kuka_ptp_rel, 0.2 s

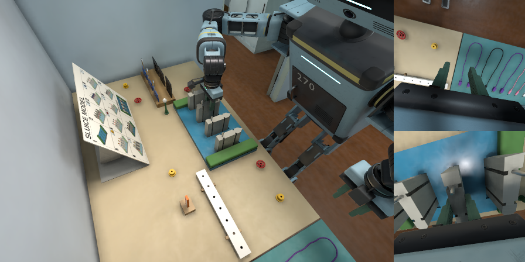R joints 108 50 -88 116 -96 89 -113, 446 -216 100, 0 0 -100, 0 -100 0, 26. L joints 123 78 -79 128 102 -103 51, 365 356 233, 0 0 -100, 1 100 0, 41. Torso joints 417. Base. Camera 794 341 757, -28 -54 -79, -90 44 1

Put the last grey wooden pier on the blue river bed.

R: PTP_REL {A1 -0.61, A2 -0.06, A3 -0.29, A4 -0.13, A5 -0.70, A6 -0.50, A7 -0.02}
R: GRIP(0.1)
